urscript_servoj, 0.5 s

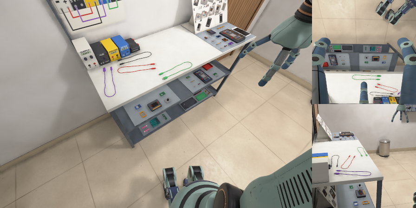R joints 30 0 88 5 83 -120, 364 -189 287, 0 0 -100, 0 100 0, 142, tips 0 -82 147, 71 41 147, -71 41 147. Torso joints 198. Base. Camera 47 205 574, 55 -4 -84, -7 -100 0
servoj([0.5190, -0.0027, 1.5434, 0.0887, 1.4460, -2.0944])
rq_move(0)
set_thumb([0.000, -0.082, 0.147])
set_index([0.071, 0.041, 0.147])
set_middle([-0.071, 0.041, 0.147])
set_torso([0.198])
set_base([0.000, 0.000, 0.0000])

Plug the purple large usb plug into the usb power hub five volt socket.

servoj([0.5285, -0.0157, 1.5363, 0.0996, 1.4514, -2.1031])
set_torso([0.147])
